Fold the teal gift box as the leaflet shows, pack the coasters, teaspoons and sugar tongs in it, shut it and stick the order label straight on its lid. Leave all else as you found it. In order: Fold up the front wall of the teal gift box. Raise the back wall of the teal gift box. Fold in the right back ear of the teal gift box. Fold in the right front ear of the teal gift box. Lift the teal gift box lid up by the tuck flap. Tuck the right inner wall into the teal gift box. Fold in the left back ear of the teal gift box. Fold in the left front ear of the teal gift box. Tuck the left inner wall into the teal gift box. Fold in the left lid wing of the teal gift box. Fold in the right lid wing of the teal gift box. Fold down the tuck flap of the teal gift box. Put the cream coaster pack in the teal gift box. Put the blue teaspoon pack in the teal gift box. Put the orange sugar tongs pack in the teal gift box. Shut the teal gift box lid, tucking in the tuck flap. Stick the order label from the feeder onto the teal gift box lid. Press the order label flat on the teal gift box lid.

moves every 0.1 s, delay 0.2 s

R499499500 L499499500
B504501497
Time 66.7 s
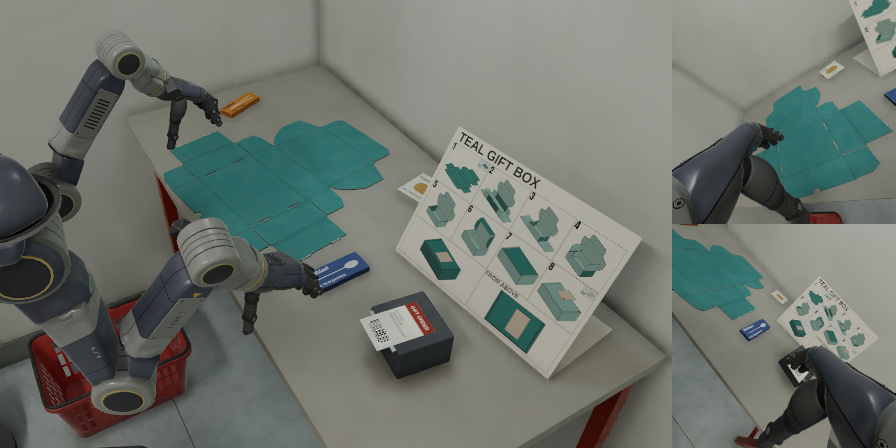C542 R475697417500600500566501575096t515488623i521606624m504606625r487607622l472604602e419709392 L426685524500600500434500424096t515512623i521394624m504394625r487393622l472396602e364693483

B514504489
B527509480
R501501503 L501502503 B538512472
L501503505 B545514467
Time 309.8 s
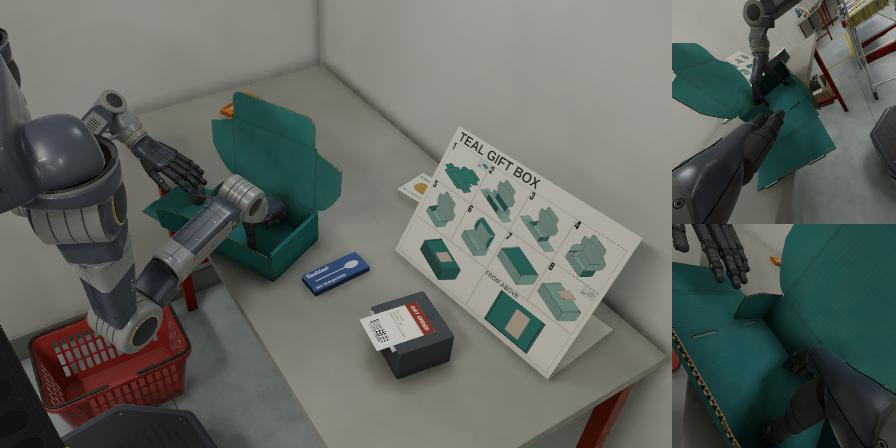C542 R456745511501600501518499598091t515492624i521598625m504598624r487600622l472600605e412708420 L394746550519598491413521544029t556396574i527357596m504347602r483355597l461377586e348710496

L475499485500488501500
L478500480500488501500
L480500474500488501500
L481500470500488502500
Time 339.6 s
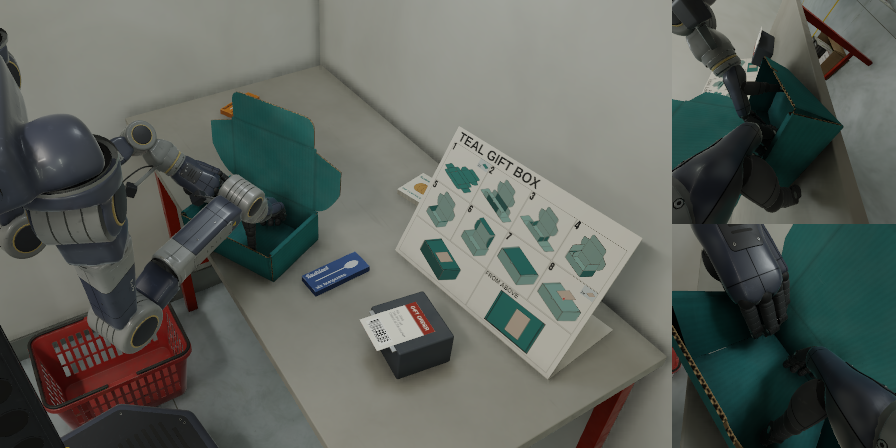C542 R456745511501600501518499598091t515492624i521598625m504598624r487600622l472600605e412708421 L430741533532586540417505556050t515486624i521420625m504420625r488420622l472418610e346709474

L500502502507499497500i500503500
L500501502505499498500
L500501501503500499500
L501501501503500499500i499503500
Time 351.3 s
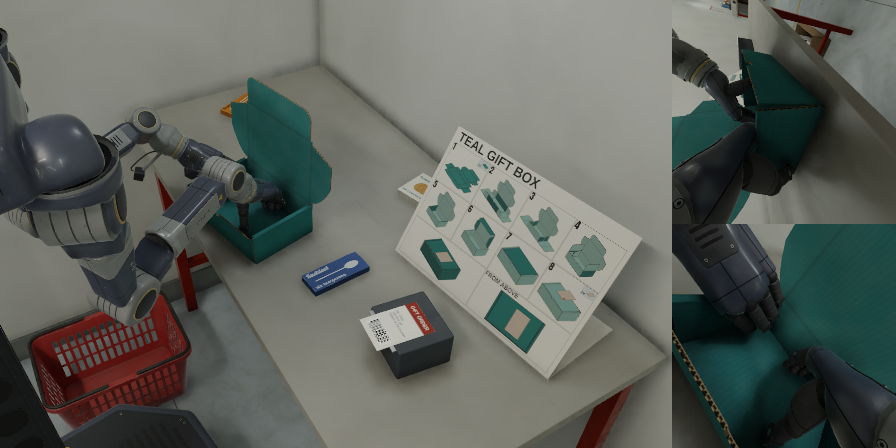C542 R453744526501600501540498591090t514492624i521598625m503596625r487600622l472600605e410705432 L433741557549571550431496573029t516468623i521423625m504424625r487424621l473422609e349710491

Li500502500m500502500
Li500504500m500502500
Lt500501500
hold
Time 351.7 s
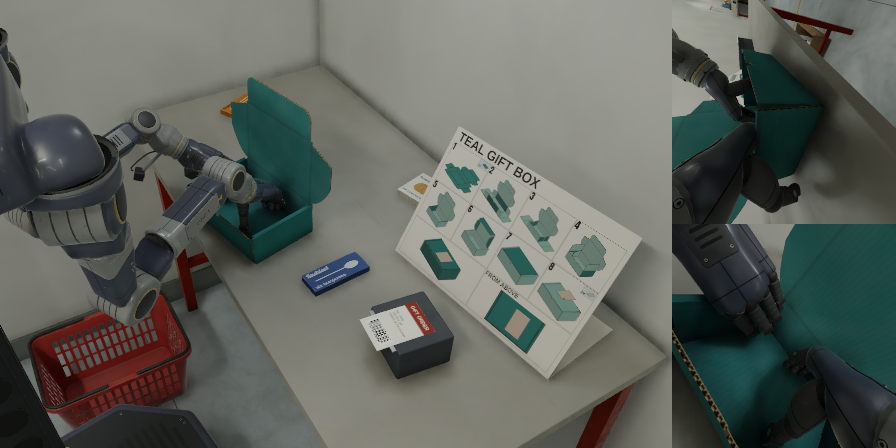C542 R453744526501600501540498591090t514492624i521598625m503596625r487600622l472600605e410705432 L433741557549571550431497573050t515484624i521418625m504420625r487420621l473419609e349710491

Lt500501500
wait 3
L499501500
L499498499
L498494498499501500500
L497488497497501501500
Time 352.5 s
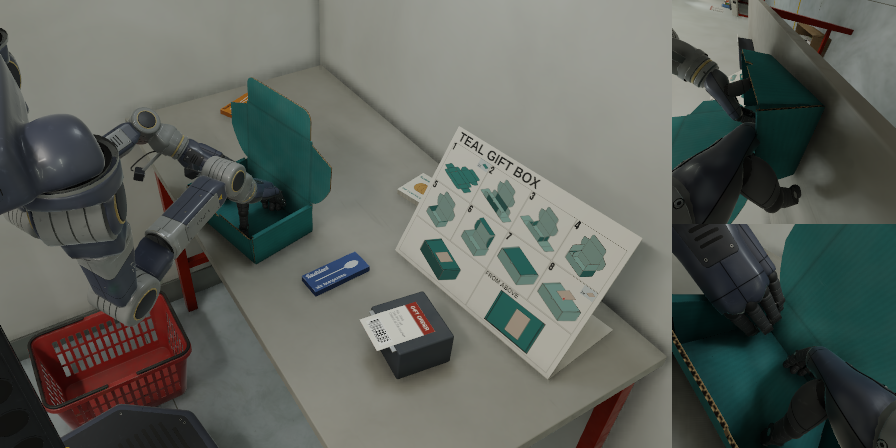C542 R453744526501600501540498591090t514492624i521598625m503596625r487600622l472600605e410705432 L433741557549571550431496573050t515485624i521420625m504421625r487420621l473418609e349710490

L496481496495500503500
L496477496492500505500
L495475497490500506500
L494475499488499506500
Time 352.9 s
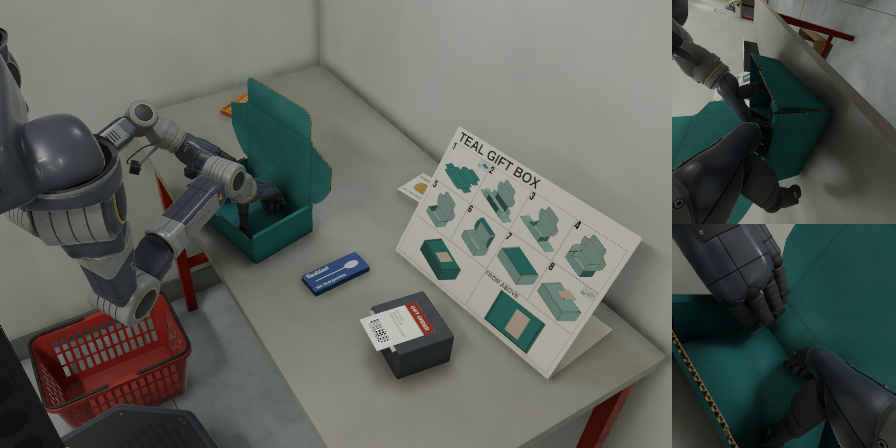C542 R453744526502600501540498591090t514492624i521598625m503596625r487600622l472600605e410705432 L431733555547577544432499573050t515486624i521420625m504421625r487420621l473418609e350710494

L493477502487498505500
L491480506486497505500
L488484511485496505500
L487487517484495505500
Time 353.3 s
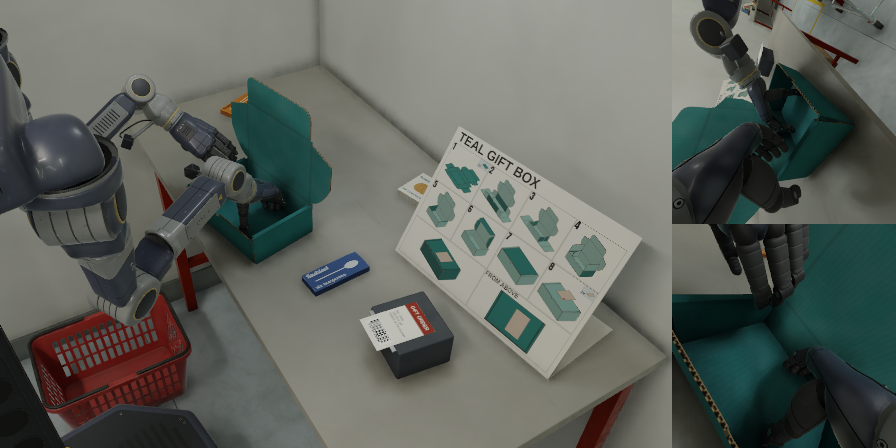C542 R453744526502600501540498591090t514492624i521598625m503596625r487600622l472600605e410705432 L427724554540586532430506571050t515486624i521420625m504421625r487420621l473418609e351708504

L487491523484494504500
L486496530485494504500e500488532
L486502536485494503500
L489504540486493502500
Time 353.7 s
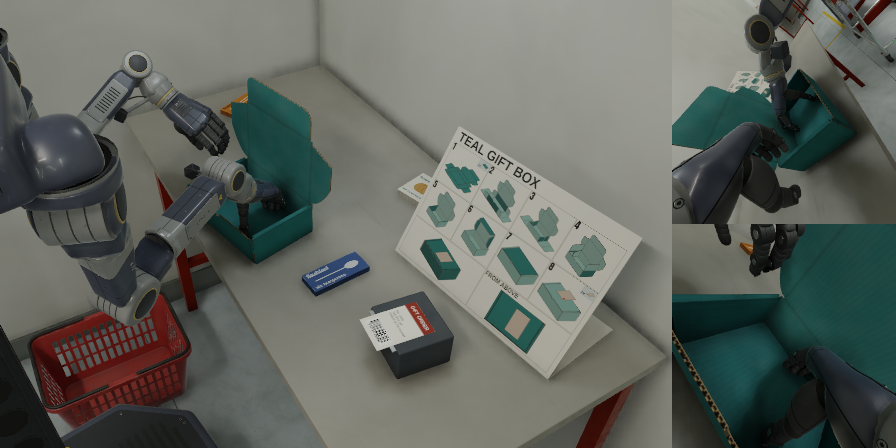C542 R453744526502600501540498591090t514492624i521598625m503596625r487600622l472600605e410705432 L420720564531594511423519561050t515486624i521420625m504421625r487420621l473418609e352704517

L493505541487493501500
L499506538489494501500
L506508535490494500500
L511509529492495500500
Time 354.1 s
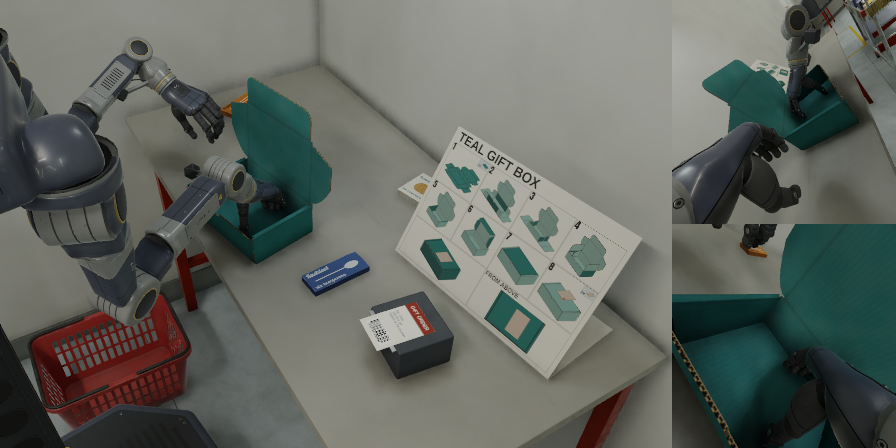C542 R453744526502600501540498591090t514492624i521598625m503596625r487600622l472600605e410705432 L417722579530595495418528550050t515486624i521420625m504421625r487420621l473418609e354695532

L513508523494496499500
L511506515496497499500
L506504508
L502502503
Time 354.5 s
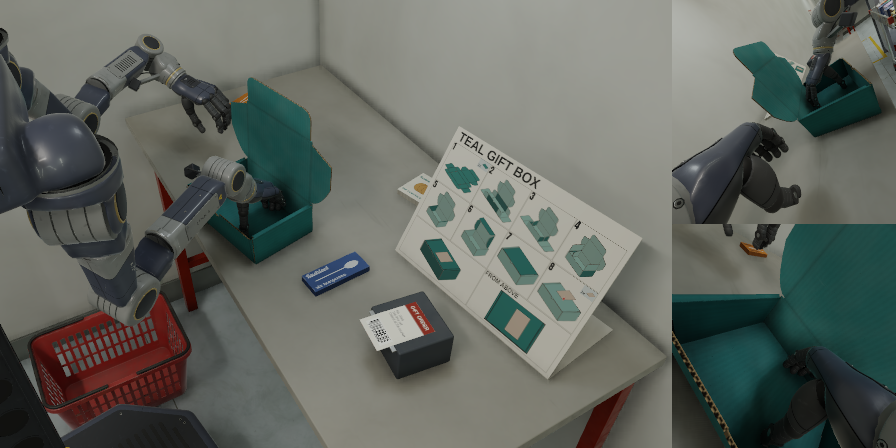C542 R453745526502600501540498591090t514492624i521598625m503596625r487600622l472600605e410705432 L421725591531594486415534541050t515486624i521420625m504421625r487420621l473418609e359685542

L501501500
hold
hold
hold
hold
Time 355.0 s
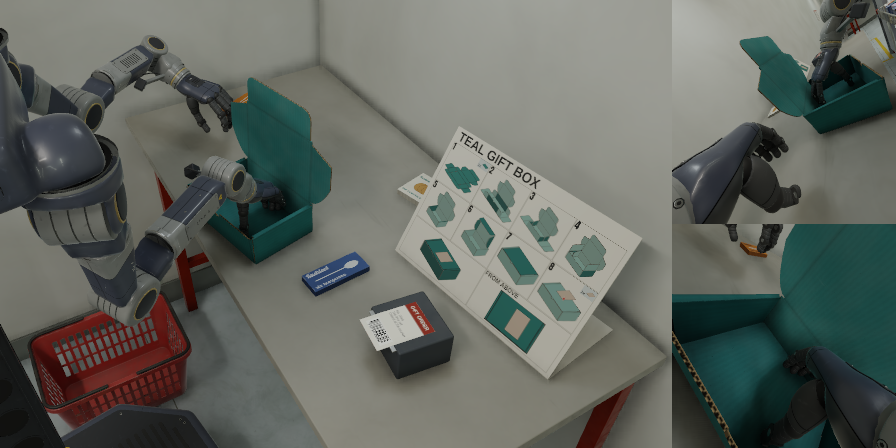C542 R453745526502600501540498591090t514492624i521598625m503596625r487600622l472600605e410705432 L422726592531594486415534540050t515486624i521420625m504421625r487420621l473418609e360684543

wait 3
Lt517519500i499487500m500512501r500512501l500516500
Lt517519501i499486500m500514499r499515498l499517500
Lt517518499i501481498m500518494r500518496l499517499
Lt518510496i503481496m501517493r501517494l502515497
Lt518506495i503481495m501516492r502516493l504514496
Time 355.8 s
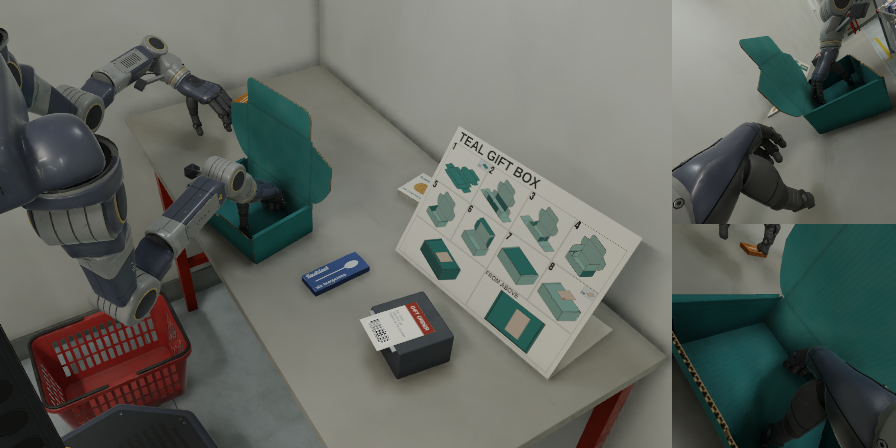C542 R453745526502600501540498591090t514492624i521598625m503596625r487600622l472600605e410705432 L422726592531594486415534540069t532505625i521406625m504435624r487435620l472435609e360684543

Lt519503494i502482493m501515490r502515492l505514495
Lt519500494i501482492m500514490r502514491l505513493
Lt518499493i501483490m500513488r501513490l505512492
Lt517498493i501484490m500512488r502512489l505511491
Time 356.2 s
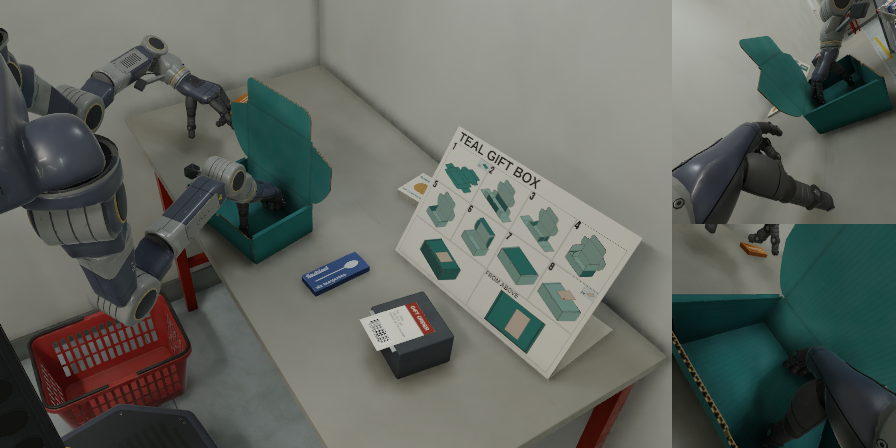C542 R453745526502600501540498591090t514492624i521598625m503596625r487600622l472600605e410705432 L422726592531594486415534540077t555510618i524381617m505455612r489455610l477453603e360684543

Lt517497491i501488491m501511487r502511488l504510491
Lt516497491i501489490m501509487r501510487l504510490
Lt515497490i501493492m500507487r501509487l504509489
Lt513497491i501494494m500504490r501507487l504506490
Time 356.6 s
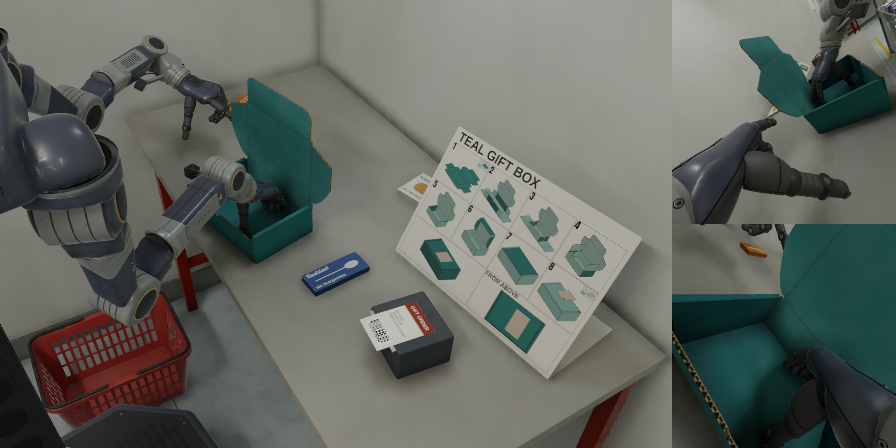C542 R453745526502600501540498591090t514492624i521598625m503596625r487600622l472600605e410705432 L422726592531594486415534540075t577507608i525363605m506470596r491470595l481467591e360684543

L501500497t513496489i501494493m500501492r501504490l504503492
L503500495t512496490m500499494r500501492l503501494
L505499492t512495488m500498494r499500494l503500495
L506499490t510495490m500498495r499499494l502499495
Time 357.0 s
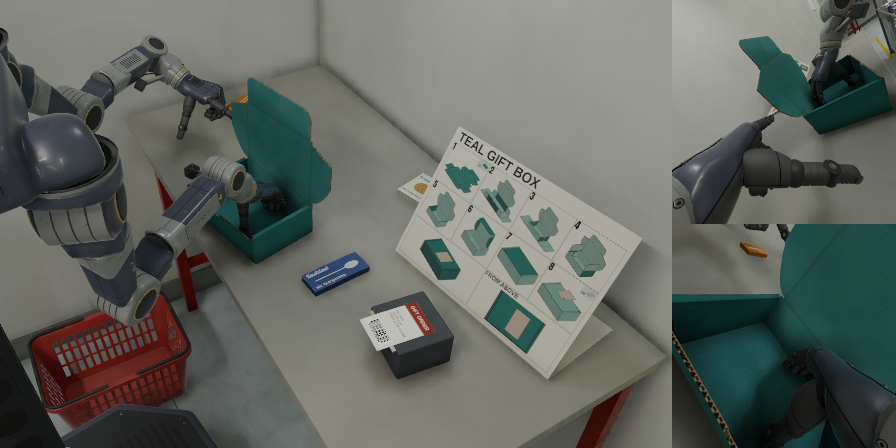C542 R453745526502600501540498591090t514492624i521598625m503596625r487600622l472600605e410705432 L423726591531594486415534540071t594502595i526359600m506473584r493476582l482473580e360685542

L505499491t511494487m500498495r499498495l502499495
L503500494t510494487m500498495r499498495l502499495
L502500497t510493485m500498495r499498495l502499495
Lt509492483m500497495r499498495l502499495
